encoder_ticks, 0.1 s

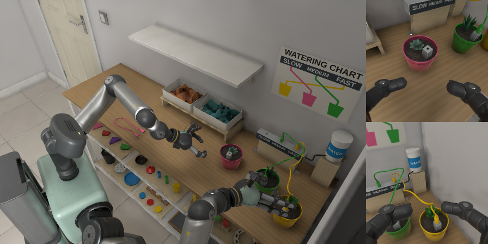R joints 134 83 -100 121 -58 -30 -146, 619 -437 292, 97 -13 -23, -13 -99 0, 36, tips 0 -28 129, 23 103 129, 0 26 131, -23 102 129. L joints 120 16 -91 110 -71 -22 -105, 593 -81 174, 74 -31 -59, -37 -93 4, 53, tips 0 36 132, 23 -102 129, 0 -35 135, -23 -102 129. Torso joints 508. Base. Camera 86 -764 1107, 38 63 -68, 85 -53 -3
3575,2994,914,3425,1388,1709,387,36,0,-28,129,23,103,129,0,26,131,-23,102,129,3412,2230,1017,3295,1240,1795,852,53,0,36,132,23,-102,129,0,-35,135,-23,-102,129,508,0,0,2048

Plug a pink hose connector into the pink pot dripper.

3574,2994,913,3425,1390,1708,387,37,0,-29,129,23,103,130,0,26,131,-23,102,129,3501,2253,936,3329,1247,1879,940,55,0,37,133,23,-102,130,0,-36,136,-23,-102,129,508,0,0,2048
